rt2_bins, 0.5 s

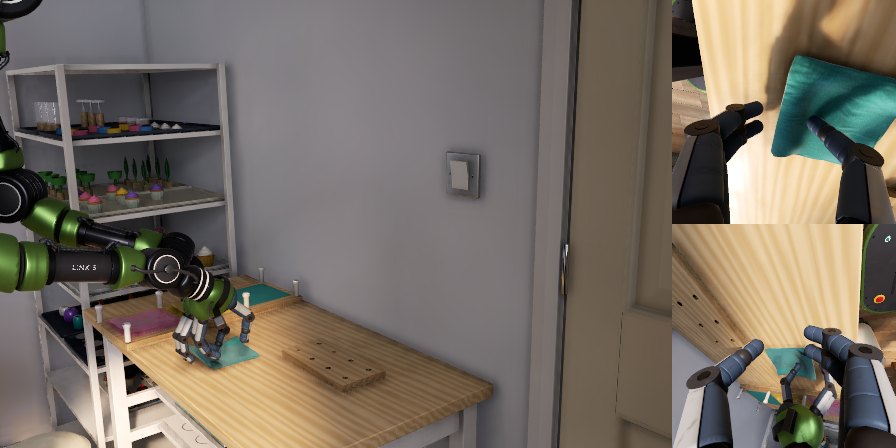R 429 -188 882, 34 20 -92, -92 28 -28, 44, tips 0 -31 146, 12 30 147, -12 30 147. L 447 -20 802, -11 -1 -99, 99 5 -11, 49, tips 0 35 146, 12 -31 147, -12 -31 147. Base. Camera -136 -1302 1383, 59 78 -21, 80 -61 -3

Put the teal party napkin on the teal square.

0 128 128 128 128 128 128 164 128 128 128 128 128 128 128 128 128 116 129 128 128 128 128 164 128 126 127 128 128 128 128 128 128 128 128 128
